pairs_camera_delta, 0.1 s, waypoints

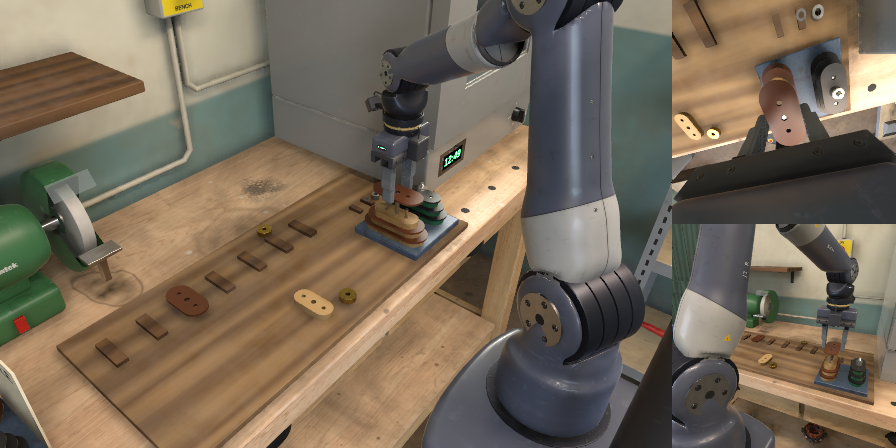R 113 -63 1010, 0 82 58, 65 -44 62, 47. Base. Camera 1536, 0 -82 -58

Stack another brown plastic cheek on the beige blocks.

position x=-1 y=+2 z=+1 rotation rx=+0.2 ry=-0.6 rz=-0.1 grip=-10 | base forward=+0 left=+0 turn_left=+0.0
